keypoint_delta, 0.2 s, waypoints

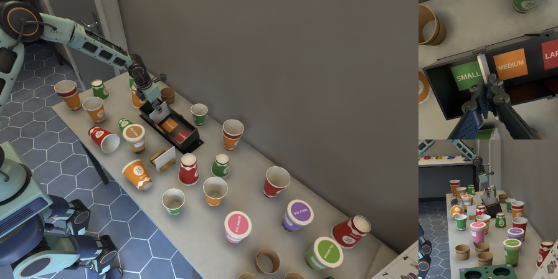R -191 807 824, 17 97 19, 73 1 -69, 3. Base. Camera 915, 5 78 63, 100 -6 0

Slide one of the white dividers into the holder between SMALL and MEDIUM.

R500502500488500513514500488 B500500500
